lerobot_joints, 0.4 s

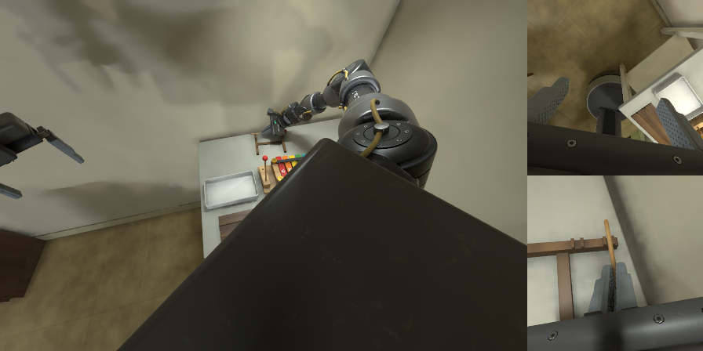R joints 64 66 -118 64 6 22 -126, 556 -582 27, 62 31 -72, 70 -63 33, 5. L joints 116 6 -109 72 -83 30 153, 590 102 373, 0 0 -100, 0 -100 0, 110. Torso joints 792. Base. Head -49 57. Camera 96 -53 694, 36 -41 -84, -75 -66 0
{"right_j1.pos": 64.4, "right_j2.pos": 66.2, "right_j3.pos": -118.3, "right_j4.pos": 64.4, "right_j5.pos": 6.0, "right_j6.pos": 21.8, "right_j7.pos": -126.4, "right_grip.pos": 5, "left_j1.pos": 116.5, "left_j2.pos": 6.1, "left_j3.pos": -109.3, "left_j4.pos": 71.9, "left_j5.pos": -83.3, "left_j6.pos": 29.9, "left_j7.pos": 153.0, "left_grip.pos": 100, "t1.pos": 791.6, "forward.pos": 0.0, "left.pos": 0.0, "turn_left.pos": 0.0, "pan.pos": -48.7, "tilt.pos": 57.3}

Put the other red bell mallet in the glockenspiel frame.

{"right_j1.pos": 65.7, "right_j2.pos": 67.1, "right_j3.pos": -118.6, "right_j4.pos": 66.1, "right_j5.pos": 4.9, "right_j6.pos": 21.3, "right_j7.pos": -126.8, "right_grip.pos": 4, "left_j1.pos": 116.5, "left_j2.pos": 6.1, "left_j3.pos": -109.3, "left_j4.pos": 71.9, "left_j5.pos": -83.3, "left_j6.pos": 29.9, "left_j7.pos": 153.0, "left_grip.pos": 100, "t1.pos": 791.6, "forward.pos": -0.1, "left.pos": 0.0, "turn_left.pos": 0.0, "pan.pos": -48.6, "tilt.pos": 57.3}
